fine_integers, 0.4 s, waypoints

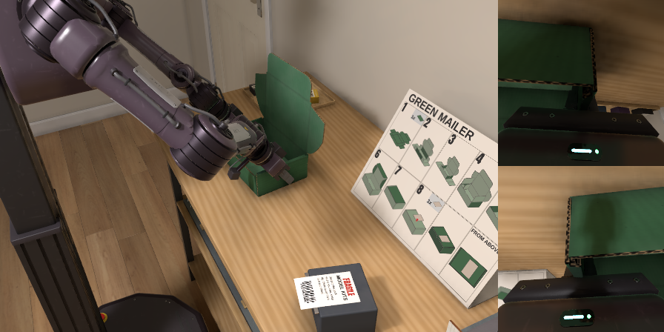R 522 -97 25, 56 6 -83, -11 99 0, 9. L 495 137 29, 56 9 -82, -12 99 2, 10. Base. Camera 68 -1074 860, 27 76 -59, 92 -38 -6
52223,-9675,2490,-1474,25408,392,895,49517,13685,2937,-1442,25331,756,993,0,0,0

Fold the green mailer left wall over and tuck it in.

52169,-9727,1424,-1501,25186,398,23,49501,13745,1412,-1347,25317,1100,935,-1,10,5
